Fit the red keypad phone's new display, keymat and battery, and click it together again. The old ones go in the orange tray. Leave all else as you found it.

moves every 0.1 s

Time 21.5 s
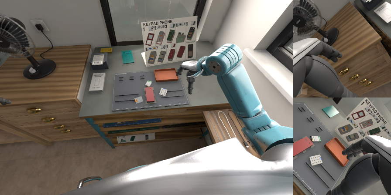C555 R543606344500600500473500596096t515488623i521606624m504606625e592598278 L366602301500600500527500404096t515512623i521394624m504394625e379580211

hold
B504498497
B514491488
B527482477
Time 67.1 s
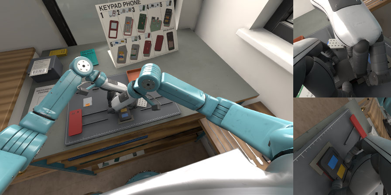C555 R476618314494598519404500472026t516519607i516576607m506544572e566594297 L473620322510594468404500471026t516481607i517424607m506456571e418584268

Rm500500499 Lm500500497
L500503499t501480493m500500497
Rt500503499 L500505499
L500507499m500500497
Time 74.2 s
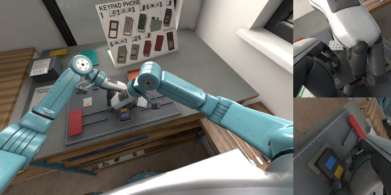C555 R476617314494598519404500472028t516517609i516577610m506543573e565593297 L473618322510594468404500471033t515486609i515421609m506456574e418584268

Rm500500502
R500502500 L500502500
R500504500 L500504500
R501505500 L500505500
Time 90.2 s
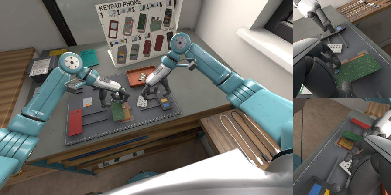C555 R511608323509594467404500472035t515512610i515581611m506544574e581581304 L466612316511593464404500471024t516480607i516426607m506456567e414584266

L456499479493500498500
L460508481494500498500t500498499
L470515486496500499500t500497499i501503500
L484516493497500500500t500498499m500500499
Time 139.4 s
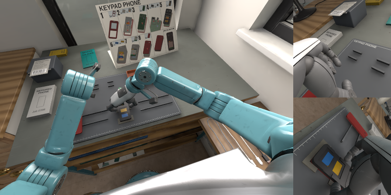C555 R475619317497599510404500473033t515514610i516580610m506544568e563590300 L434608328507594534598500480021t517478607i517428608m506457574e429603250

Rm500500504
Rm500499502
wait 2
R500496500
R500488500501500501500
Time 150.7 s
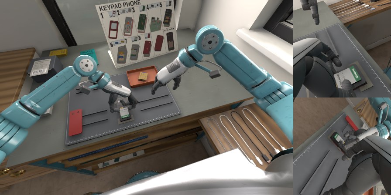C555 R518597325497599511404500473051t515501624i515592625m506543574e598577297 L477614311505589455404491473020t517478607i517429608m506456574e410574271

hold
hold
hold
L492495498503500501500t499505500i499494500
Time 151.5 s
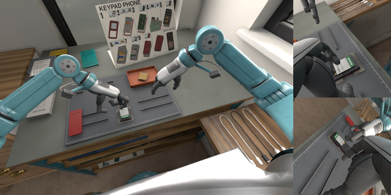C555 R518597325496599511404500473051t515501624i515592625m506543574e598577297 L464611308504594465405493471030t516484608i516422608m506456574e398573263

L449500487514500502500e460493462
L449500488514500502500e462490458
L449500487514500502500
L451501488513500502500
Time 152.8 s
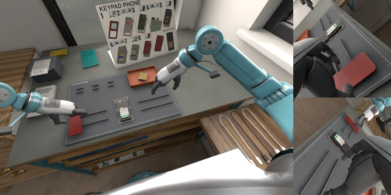C555 R518597325497599511404500473051t515501624i515592625m506543574e598577297 L428615301500600500405500469031t516485608i516422608m506456574e375568232

L500511499
L499508500
L500504500
hold
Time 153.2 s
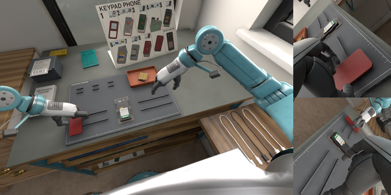C555 R518597325497599511404500473051t515501624i515592625m506543574e598577297 L428618301500600500405500469031t516485608i516422608m506456574e376569232

hold
hold
Lt501496499i501505500
hold
Li500505500
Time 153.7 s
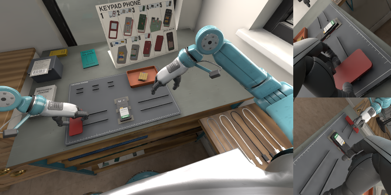C555 R518597325497599511404500473051t515501624i515592625m506543574e598577297 L429618301500600500405500469027t516482607i517425608m506456574e376569232

Lt500498499i500502499
Lt500496499i501504499m500500499
Li501503499m500500497
Lt500495499i501505499
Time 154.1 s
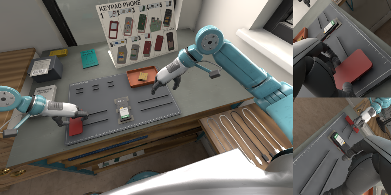C555 R518597325497599511404500473051t515501624i515592625m506543574e598577297 L429618301500600500405500469027t517482607i517425608m506456572e376569232

Lt500494499i500505498m500500497
Li500506498m500500497
hold
Lt500492498i501507498m500500497
hold
Lt500491498i501509498m500500498
hold
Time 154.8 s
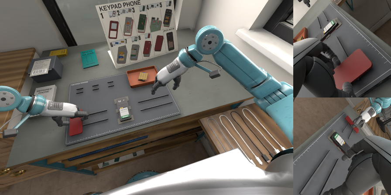C555 R518597325497599511404500473051t515501624i515592625m506543574e598577297 L429618301500600500405499469026t516482607i516425608m506456566e376569232

Lt500490498i501510497m500499498
hold
Lt500489497i502511496m500499498
L500500500
L500497500
L501492500
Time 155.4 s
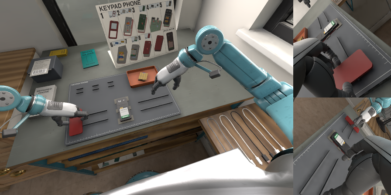C555 R518597325497599511404500473051t515501624i515592625m506543574e598577297 L429617301500600500405499469027t516482607i516425608m506455564e376569232

L505485502
L512480505
L528484510500501500500
L542492514
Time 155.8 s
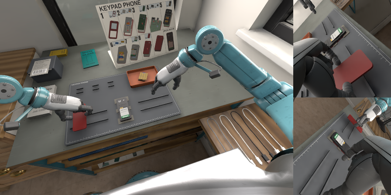C555 R518597325497599511404500473051t515501624i515592625m506543574e598577297 L437611304500600500405499470027t516482607i517425608m506455564e377569237

L550498516
L551499517500501500500e523509536
L551500517e526507536
L550500517
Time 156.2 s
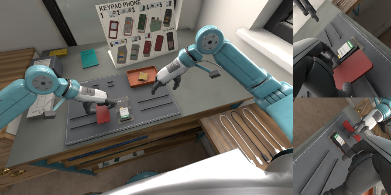C555 R518597325497599511404500473051t515501624i515592625m506543574e598577297 L458611311499600499404499471027t516482607i517425608m506455564e387573252

L549501516
L544504514
L530510509500501500500
L515514505
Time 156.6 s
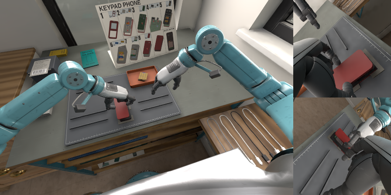C555 R518597325497599511404500473051t515501624i515592625m506543574e598577297 L474614316499600499404498472027t516482607i517425608m506455564e399575263

L505511502
L501504500
hold
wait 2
L500501500499499499500
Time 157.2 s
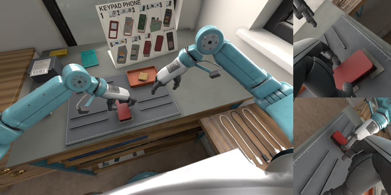C555 R518597325497599511404500473051t515501624i515592625m506543574e598577297 L475615316499600499404499472027t516482607i517425608m506455564e401577263

L500503501497499499500
L500504501497499499500
L500503500
L499504500
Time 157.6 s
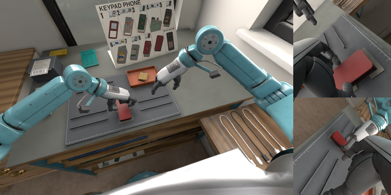C555 R518597325497599511404500473051t515501624i515592625m506543574e598577297 L475617316500600496404499471027t516482607i517425608m506455564e401577263

L499505500
L499506500
L498509500
L498511500
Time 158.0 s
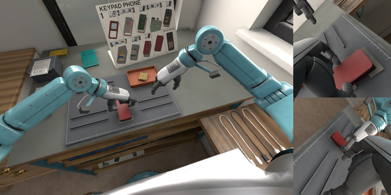C555 R518597325497599511404500473051t515501624i515592625m506543574e598577297 L475617317501600497404500471027t517482607i517424607m506455564e401578263

L498513500
L497514500
L497516500
L497518500
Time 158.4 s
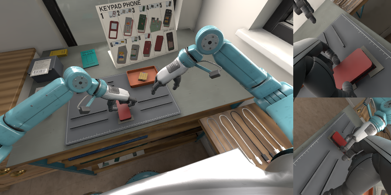C555 R518597326497599511404500473051t515501624i515592625m506543574e598577298 L474618317501600497404500471027t517482606i517424606m506455564e401578263

L500500500499500500500
L500497500
L500498501500500500500
L500500500
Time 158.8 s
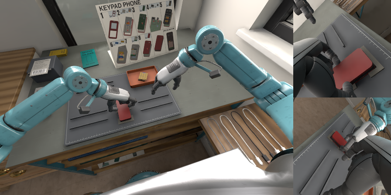C555 R518597325497599511404500473051t515501624i515592625m506543574e598577297 L475618316501600496404500471027t517482607i517424607m506455564e401578263

hold
hold
L500500500499500500500t500494498i500506498m500500499
Lt500499500i500501500m500500499
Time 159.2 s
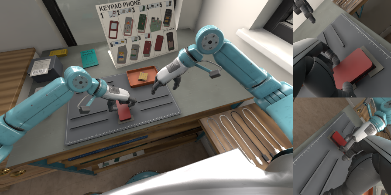C555 R518597325497599511404500473051t515501624i515592625m506543574e598577297 L475618316501600496404499471027t517482607i516424607m506455563e402578263

L500500500t499501500i500499500m500500501
Lt499502500i500498500m500500501
Lt500503501i500497501
Lt500503502i500497502
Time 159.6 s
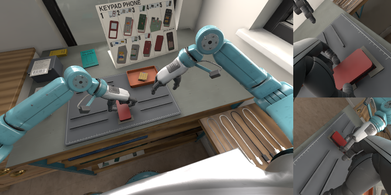C555 R518597325497599511404500473051t515501624i515592625m506543574e598577297 L475618316501600496404499471032t516485608i516421608m506455564e402578263

hold
Lm500501504
Li499500500m500501506
Lm500500506
Lm500500505
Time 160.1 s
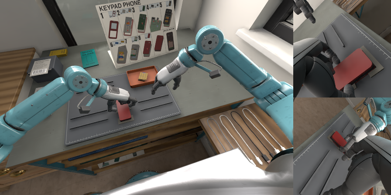C555 R518597325497599511404500473051t515501624i515592625m506543574e598577297 L475618316501600496404499471033t516486609i516420609m506456570e402578263

Lm500501504
L500497500
L500489500
L500486501501500500500m500500501
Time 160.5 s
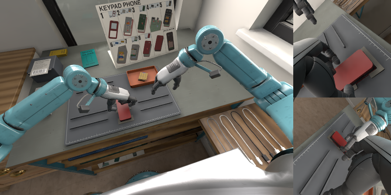C555 R518597325497599511404500473051t515501624i515592625m506543574e598577297 L475616316501600496404499471032t516486609i515420609m506457574e401577263

Lt499500499
L500498500
hold
hold
L494493497t500502503i500498503
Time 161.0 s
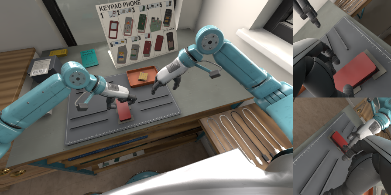C555 R518597325497599511404500473051t515501624i515592625m506543574e598577297 L475614316501600496404500471032t515486608i515420609m506457574e401576264

L485486494t500507510i500492512
L473482489t500510514i500489515
L463481485t498509512
L458481483t503505506i500497504
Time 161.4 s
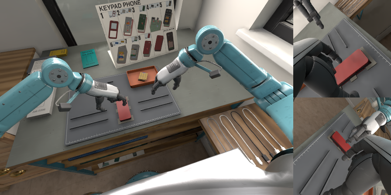C555 R518597325496599511404500473051t515501624i515592625m506543574e598577297 L464607312501600497404500471048t515496622i515408624m506457574e393573258

L457481482t503503502
L459482483t502501501
L462483484t500501500
L470487488t498500500
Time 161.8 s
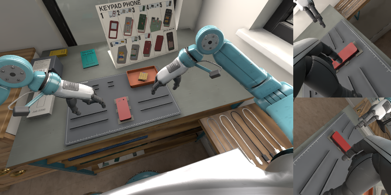C555 R518597325496599511404500473051t515501624i515592625m506543574e598577297 L447599305501600497404500471051t517498625i515408625m506457574e381568247

L479491492
L490496496
hold
hold
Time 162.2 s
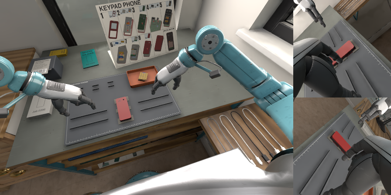C555 R518597325497599511404500473051t515501624i515592625m506543574e598577297 L441597303501600497404500471051t516498625i515408625m506457574e379566243

hold
hold
hold
hold
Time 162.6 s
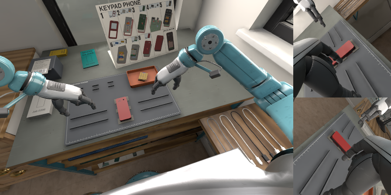C555 R518597325497599511404500473051t515501624i515592625m506543574e598577297 L441597303501600496404500471051t515498625i515408625m506457574e379566243

hold
hold
hold
hold
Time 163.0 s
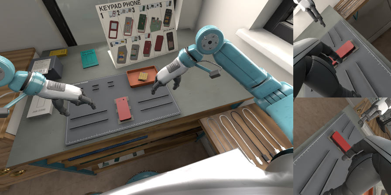C555 R518597325497599511404500473051t515501624i515592625m506543574e598577297 L441597303501600496404500471051t515498625i515408625m506457574e379566243

done
